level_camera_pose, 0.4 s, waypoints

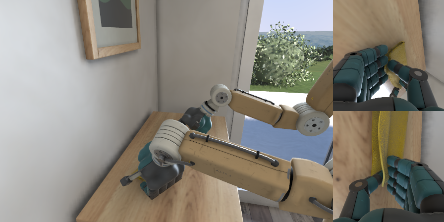R 44 432 704, -59 81 5, -76 -57 32, 0, tips 0 -15 181, 43 7 184, 14 7 184, -14 7 184, -43 7 184. L -44 430 511, -19 80 57, -56 -56 61, 0, tips 0 11 178, 43 -12 183, 14 -12 183, -14 -12 183, -43 -12 183. Camera 1423, 0 38 93, 100 0 0
R511608426441581505424443532000t500500500i500500500m500500500r500500500l500500500 L489608378481580557444444561000t500500500i500500500m500500500r500500500l500500500

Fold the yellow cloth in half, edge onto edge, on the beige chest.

R513608425448585503420450533010t500496500i500509500m500510500r500510500l500509500 L491606376483580557447444563019t500512503i500493501m500493501r500492501l500493501
